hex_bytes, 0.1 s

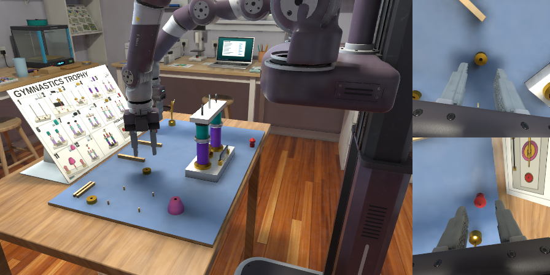R -207 395 1107, 0 100 0, -94 0 34, 42. L -180 386 785, 1 100 0, 98 -1 18, 42. Base. Camera 471, 0 40 92, 100 0 0

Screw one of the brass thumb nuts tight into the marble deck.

8008008008008008008C47FF7FC8478008008008E4800800800
